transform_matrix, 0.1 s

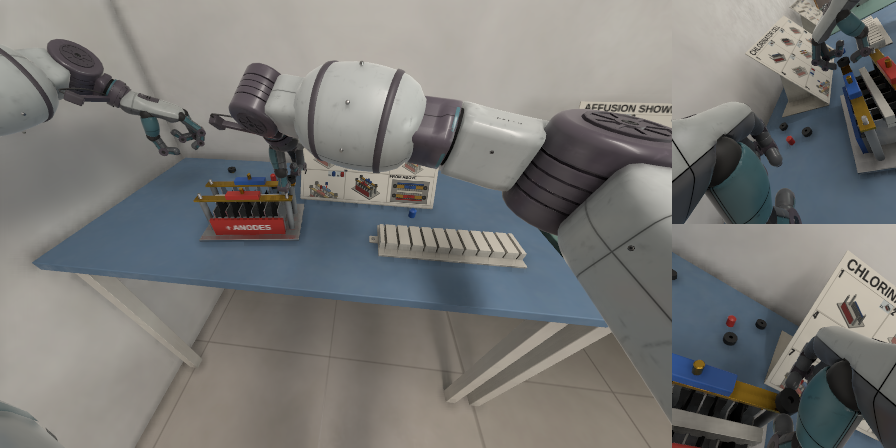R 707 338 110, 0 0 -100, 99 16 0, 19, tips 24 30 133, 26 85 135, 9 54 93. L 689 672 153, 11 -10 -99, -70 70 -14, 18, tips 25 -32 134, 25 -85 135, 9 -55 92. Camera 256 31 420, 71 28 -65, 37 -93 0
right matrix: -0.155 0.988 0.002 0.707 0.988 0.155 0.002 0.338 0.001 0.003 -1.000 0.110; gripper: 0.019; thumb: 0.024 0.030 0.133; index: 0.026 0.085 0.135; middle: 0.009 0.054 0.093
left matrix: -0.706 -0.700 0.106 0.689 -0.708 0.700 -0.096 0.672 -0.007 -0.143 -0.990 0.153; gripper: 0.018; thumb: 0.025 -0.032 0.134; index: 0.025 -0.085 0.135; middle: 0.009 -0.055 0.092

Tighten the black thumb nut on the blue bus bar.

right matrix: -0.155 0.988 0.002 0.707 0.988 0.155 0.001 0.338 0.001 0.003 -1.000 0.112; index: 0.026 0.085 0.134
left index: 0.025 -0.086 0.135; middle: 0.009 -0.055 0.093
